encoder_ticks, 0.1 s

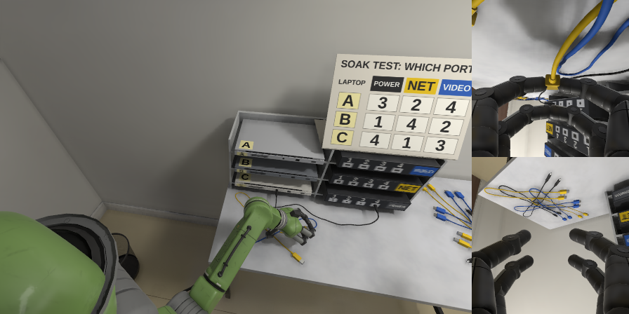R joints 47 9 47 98 73 -137 -50, 498 -520 1110, 70 -26 -66, 34 94 0, 45, tips 18 -30 146, 18 31 146, -18 31 146, -18 -31 147. L joints -12 -6 24 93 55 -83 -104, 560 -34 850, 48 -61 -63, 78 63 -1, 9, tips 19 14 130, 18 -11 131, -18 -5 131, -18 5 131. Torso joints 664. Base. Head 25 41. Camera 109 34 1519, 68 32 -66, 42 -91 0
2582,2146,2588,3161,2878,485,1476,45,18,-30,146,18,31,146,-18,31,146,-18,-31,147,1907,1976,2323,3107,2677,1100,863,9,19,14,130,18,-11,131,-18,-5,131,-18,5,131,664,0,0,2048,2330,2518

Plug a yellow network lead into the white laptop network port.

2582,2145,2587,3162,2877,486,1475,45,18,-30,147,18,30,146,-18,31,146,-18,-30,147,1853,1934,2334,3148,2474,1197,1039,0,18,1,122,18,10,117,-18,16,115,-18,-16,115,664,0,0,2048,2330,2518
